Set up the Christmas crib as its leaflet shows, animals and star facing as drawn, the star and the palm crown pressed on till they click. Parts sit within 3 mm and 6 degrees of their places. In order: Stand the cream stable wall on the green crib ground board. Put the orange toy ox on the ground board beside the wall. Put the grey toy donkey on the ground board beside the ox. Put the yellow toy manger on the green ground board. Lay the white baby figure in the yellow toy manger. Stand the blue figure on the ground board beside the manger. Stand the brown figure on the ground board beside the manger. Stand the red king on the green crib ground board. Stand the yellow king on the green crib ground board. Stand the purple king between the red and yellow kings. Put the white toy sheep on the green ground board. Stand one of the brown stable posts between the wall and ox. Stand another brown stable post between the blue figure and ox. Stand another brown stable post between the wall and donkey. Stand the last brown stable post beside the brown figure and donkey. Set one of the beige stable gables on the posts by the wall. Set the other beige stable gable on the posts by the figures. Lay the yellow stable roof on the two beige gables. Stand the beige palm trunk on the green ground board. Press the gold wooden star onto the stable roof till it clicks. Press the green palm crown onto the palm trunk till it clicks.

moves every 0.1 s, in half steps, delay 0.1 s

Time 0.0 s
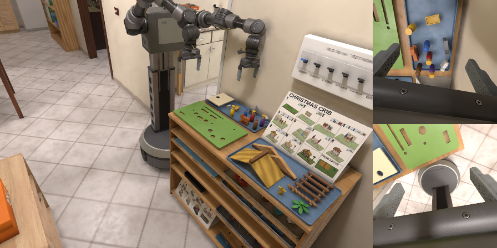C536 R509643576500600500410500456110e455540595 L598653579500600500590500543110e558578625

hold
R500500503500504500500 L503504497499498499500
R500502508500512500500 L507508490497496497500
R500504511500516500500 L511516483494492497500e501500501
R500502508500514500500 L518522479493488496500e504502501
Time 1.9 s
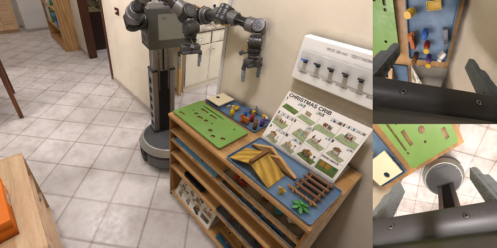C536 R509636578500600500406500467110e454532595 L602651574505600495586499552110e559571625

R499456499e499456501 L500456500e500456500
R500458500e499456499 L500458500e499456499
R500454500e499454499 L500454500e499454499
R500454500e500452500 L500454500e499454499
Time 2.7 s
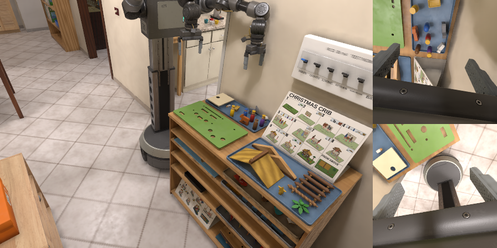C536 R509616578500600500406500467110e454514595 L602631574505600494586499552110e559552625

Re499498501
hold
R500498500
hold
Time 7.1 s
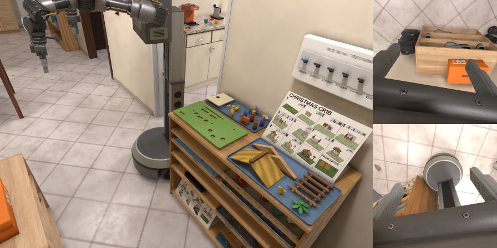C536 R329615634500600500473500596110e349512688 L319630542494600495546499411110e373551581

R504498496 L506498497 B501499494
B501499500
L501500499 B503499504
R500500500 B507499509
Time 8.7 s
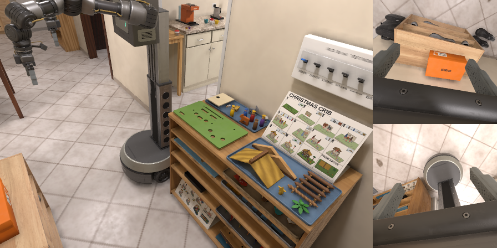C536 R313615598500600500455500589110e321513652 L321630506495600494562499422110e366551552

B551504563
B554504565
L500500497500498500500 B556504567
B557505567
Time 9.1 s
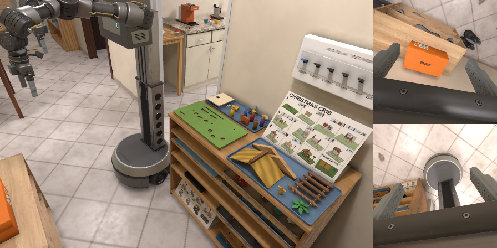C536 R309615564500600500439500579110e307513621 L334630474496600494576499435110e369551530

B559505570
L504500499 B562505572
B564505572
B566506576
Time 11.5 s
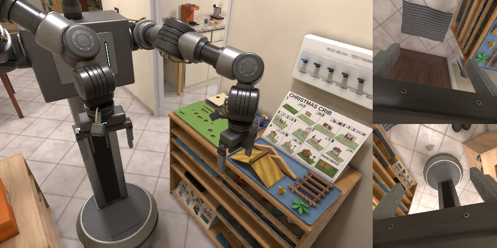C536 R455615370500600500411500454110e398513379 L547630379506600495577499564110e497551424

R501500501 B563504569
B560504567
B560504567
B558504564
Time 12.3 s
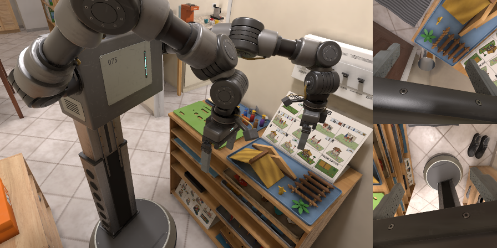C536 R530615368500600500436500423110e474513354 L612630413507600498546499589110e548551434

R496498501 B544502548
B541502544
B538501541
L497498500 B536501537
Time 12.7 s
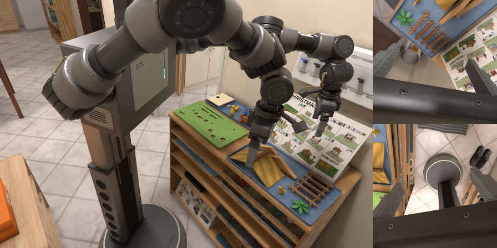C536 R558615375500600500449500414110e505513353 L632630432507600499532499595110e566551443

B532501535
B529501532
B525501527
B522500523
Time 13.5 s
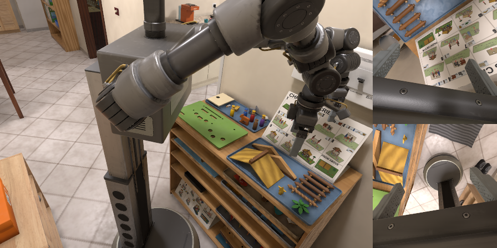C536 R588615388500600500464500407110e539513357 L651630455507600500516499599110e585551456

B504500507
hold
hold
hold
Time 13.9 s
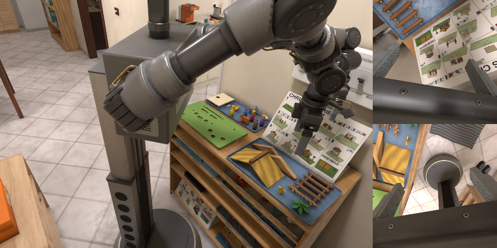C536 R591615389500600500466500406110e543512357 L653630457507600500515499599110e586551457

hold
hold
hold
hold
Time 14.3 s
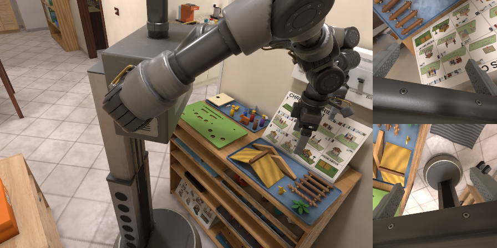C536 R590615389500600500466500406110e543512357 L653630458507600500515499599110e586551458

R499500501
hold
hold
hold
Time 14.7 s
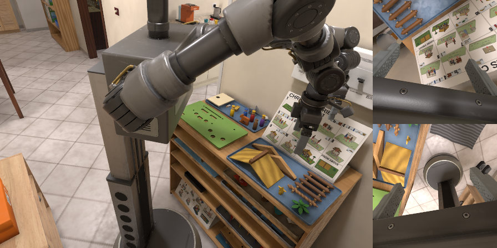C536 R591615389500600500466500406110e543512357 L653630458507600500515499599110e586551458

hold
L499504504501498501500
L494508511504494501500
L492514520506488503500
L490518524510484504500
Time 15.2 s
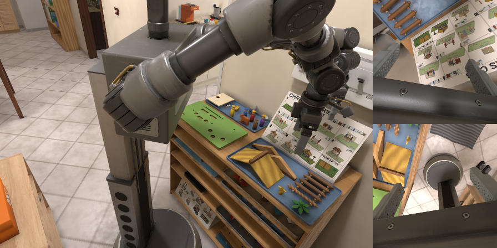C536 R591615389500600500466500406110e543512357 L652631459506600501513498599110e586552458

L489522531511482506500
L486526540513478507500
L482530547516474507500
L479532553518470507500
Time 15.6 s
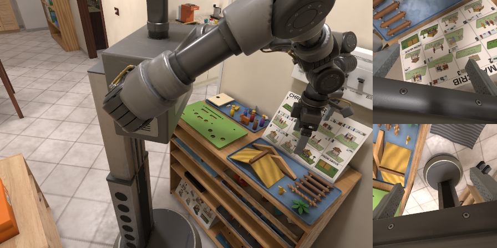C536 R590615389500600500466500406110e543512357 L650635465502600509501491600110e587554458

L475532557523468505500e503530494
L471532564526464505500e504536496
L467534568528462505500
L463534575533458504500
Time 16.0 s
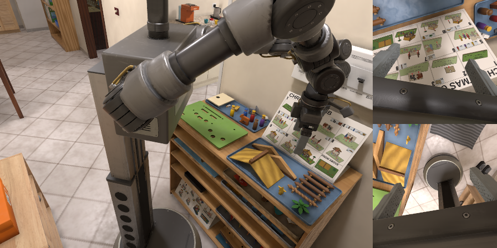C536 R590615389500600500466500406110e543513357 L645641476494597523480476595110e588559457

L458530580535456504500
L454526584540454502500e506540500
L450524588544452498500e501550499
L447518588548452497500e501550499
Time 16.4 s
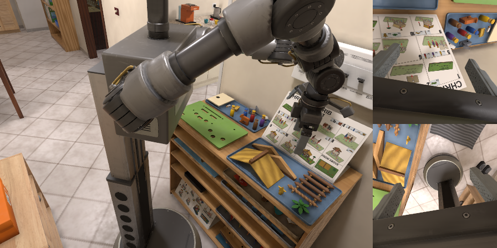C536 R591615389500600500466500406110e543513357 L636648492481589542454454576110e588566457

L443512590554452494500e499552496
L440504590556452491500e499552499
L439496588562454488500e496554499
L437488587568456485500e497556500
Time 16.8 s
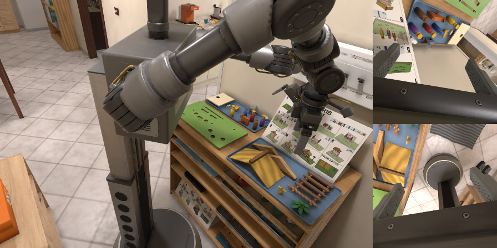C536 R591615389500600500466500406110e543512357 L625651510466571562432436536110e588577456

L436482583572458481500e493560499
L436472577576462477500e490562499
L437464567580468475500e487564499
L438454560585472474500e487560502
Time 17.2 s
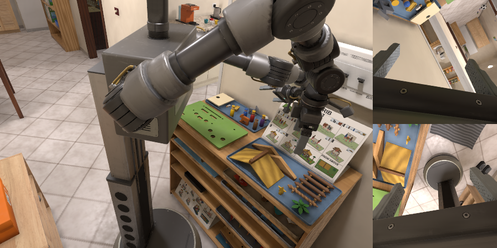C536 R591615389500600500466500406110e543513357 L611647526451541577422441481110e587588456

L440448550589478472500e483564503
L442442542594486469500e480568503
L447438532597494469500e476570502
L454434519600502469500e473568502
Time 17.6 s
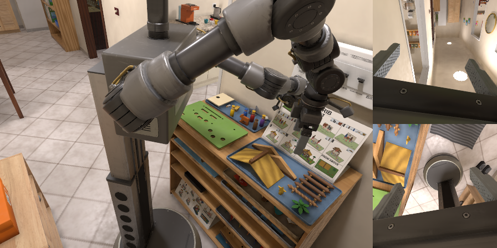C536 R591615389500600500466500406110e543513357 L599637537441501581420481443110e584601457

L456432505603510469500e470570505
L462432490604520471500e468570505
L467434476606530472500e463570506
L474438463607538476500e460568506
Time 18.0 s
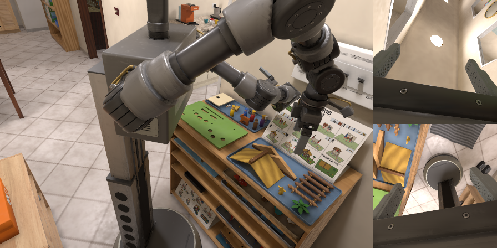C536 R591615389500600500466500406110e543513357 L590624538441458569419536454110e578615457

L491438455607550476500e458568512
L536434463587556474500e473550521
L586428481554556474500e493528530
L622422488528552480500e509510534
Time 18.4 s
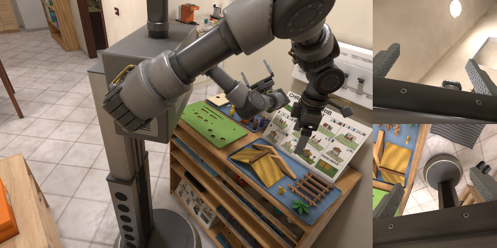C536 R590615389500600500466500406110e543512357 L590611531450426544423562517110e571627459

L636420476518552490500e512504534
L641418459520556497500e512506534
L639420438523556505500e510506532
L638426414527554515500e507508532
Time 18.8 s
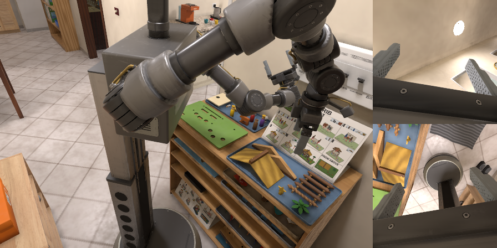C536 R591615389500600500466500406110e543512357 L615595527458423548444563554110e573627465

L632434391533554521500e503510531
L619450373537554525500e500512531
L606468355543552528500e499514530
L596490339548550531500e499514533
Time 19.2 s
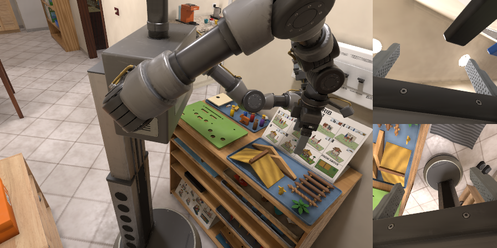C536 R590615389500600500466500406110e543512357 L641582507484410541464544582110e575628471

L582514334551546531500e499514533
L556528337553548526500e495518534
L523528365551552519500e488528544
L511518438551532516500e484538582
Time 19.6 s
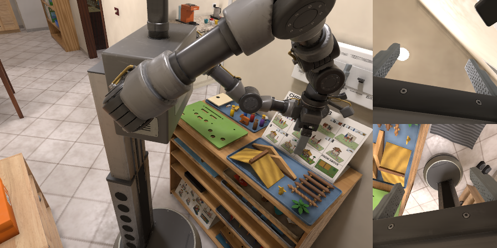C536 R591615389500600500466500406110e543512357 L657582479510402515487513598110e575630477

L516510518552488515500e483538626
L522508566560454514500
L519512569565444508500
L512520551572444504500e469506657
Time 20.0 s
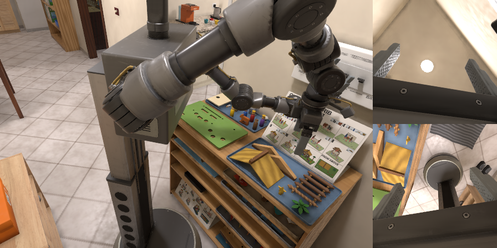C536 R591615389500600500466500406110e543512357 L661585472525406476493474596110e571637497

L503530531576448499500e462494647
L490544516581452498500e457486640
L486558520586454492500e456470642
L478580531593462488500e453456642
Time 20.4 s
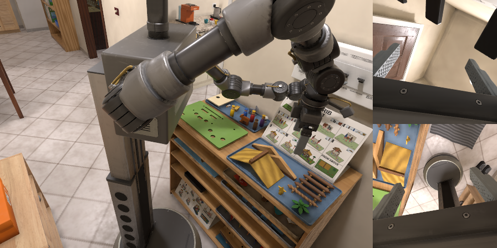C536 R590615388500600500466500406110e543512357 L661591477542427446465432565110e563638525

R503500514 L468602550595470489500e445450636
L454618573592476492500e432446632
L440624581589486495500e426440624
L426622576586494498500e429434610
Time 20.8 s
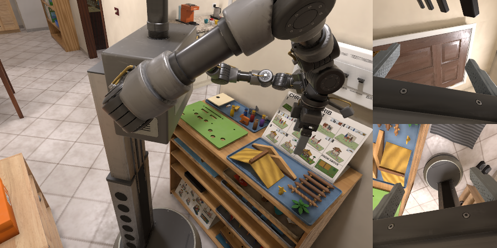C536 R590615389500600500466500406110e543513357 L654611484555467424454411506110e550631551

R499498496 L417614564586502498500e436428594
L410604560586508498500e443422581
L409594559582514496500e455418568
L406588562579520496500e462414558
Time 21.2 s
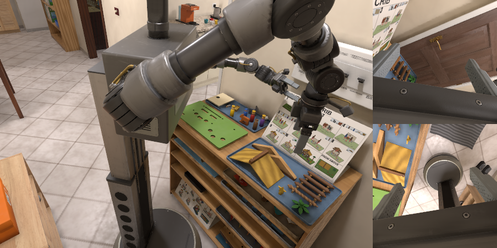C536 R590615389500600500466500406110e543512357 L637634498556515419455423455110e535617570

L404580566576526499500e472412548
L404568566574530499500e478412540
L407558563568534499500e492418528
L410548560565536499500e499418521
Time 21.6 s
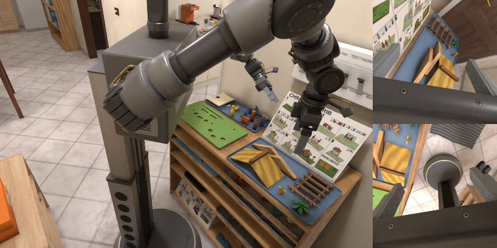C536 R590615389500600500466500406110e543512357 L618651510544556430445455430110e529600580

L413540560562540502500e502420516
L417532559558540504500e511424508
L423524559552540504500e511430506
L428518556548540505500e511438500
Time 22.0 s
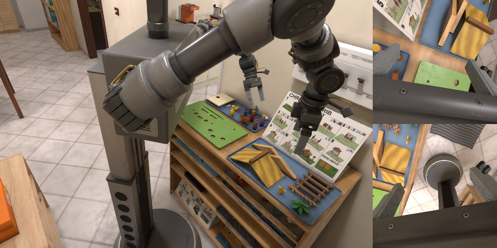C536 R590615389500600500466500406110e543512357 L600660522526583451427484433110e529584583

L435510552542540505500
R500500500 L444504549540540505500
L451500544534536505500
L455498540531532505500e523450488
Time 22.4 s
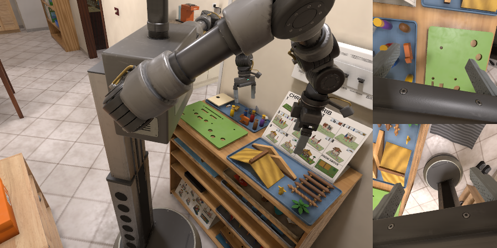C536 R590615389500600500466500406110e543512357 L586663532512596473412498453110e531573583

L464496534527530507500e521462490
L468496530524528507500
L475496526520524505500
L480494523516518504500
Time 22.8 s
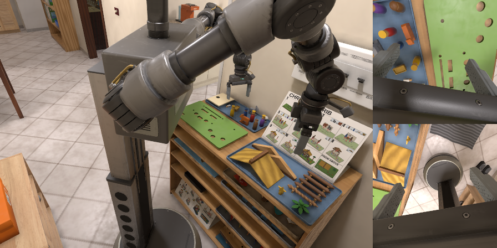C536 R590615389500600500466500406110e543512357 L578663539504599490404501474110e536565581

L486496517511514503500e508488494
L489496511509510503500e507492496
L492498506506508503500e506496497
Le504498499
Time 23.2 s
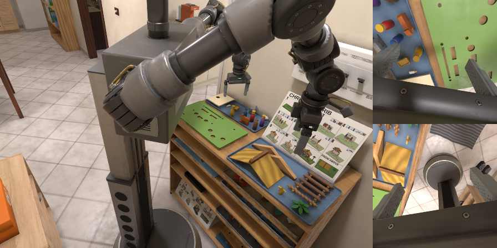C536 R591615389500600500466500406110e543512357 L575662542501600499401501484110e538562580

L500500500
hold
hold
hold
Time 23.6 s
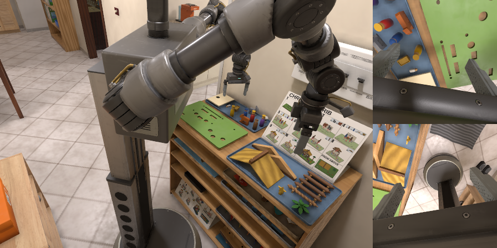C536 R591615389500600500466500406110e543512357 L575662543500600500401500486110e538561580

L499500501500488500460
L499502504500472500460
L499504510500448500460
L497506517500428500460
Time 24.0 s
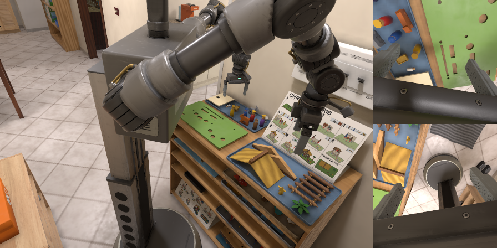C536 R591615389500600500466500406110e543512357 L574662543500600500402500478107e538562580

L496508521501414501460
L496510524501408501460e493502501
L497512528503406503461e496496501
L499512530501406501500e487502504
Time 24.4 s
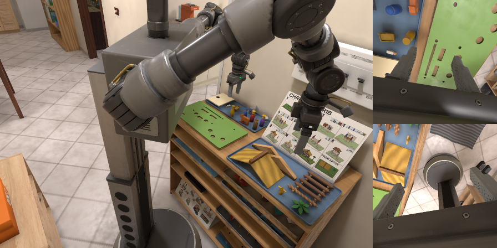C536 R590615389500600500466500406110e543512357 L574664547499600500430499429051e535565582

L495516534501406501500
L496520538501406501500
L496522544503406503500
L496526544503406503500
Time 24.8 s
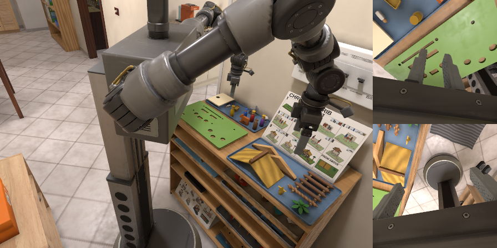C536 R591615389500600500466500406110e543512357 L573667554497600500488500401027e532564582

L499526547503406503500
L499526550503406503500
L499528552501406504500
L496528555501408504500
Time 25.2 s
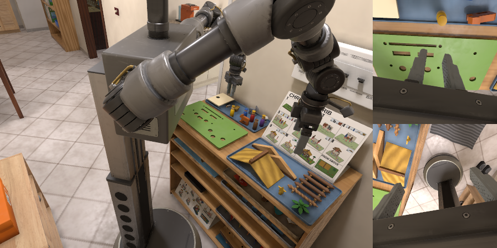C536 R591615389500600500466500406110e543512357 L573672563495600499552501415027e531565583

L496528558504408504500
L496528558504406504500
L496528558504404504500
L493530561504406504500
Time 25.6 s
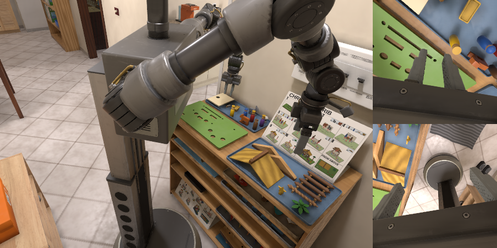C536 R590615389500600500466500406110e543513357 L572678575493600496593505464027e531568583

L494532564507406504500
L494534564507406504500
L494534564507406504500
L492534562506406503500
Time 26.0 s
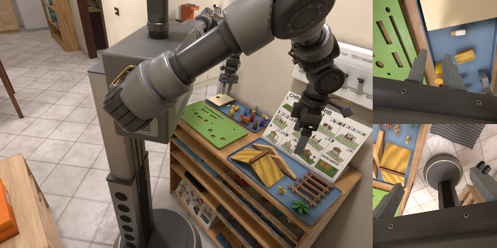C536 R591615389500600500466500406110e543512357 L570685588493600495595508529027e530574584

L491532561506406503500
L491530561509406503500
L489528557509406503500
L488528552508406500500
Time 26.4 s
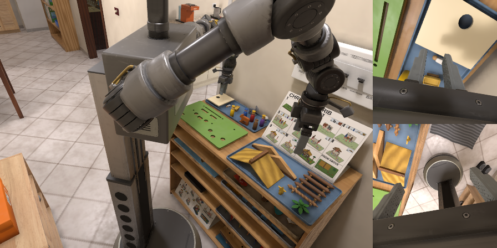C536 R591615389500600500466500406110e543512357 L568691600494600495557508582027e529582584

L486526551507408499500
L485524552507406499500
L486522548507408499500
L488520544508412497500
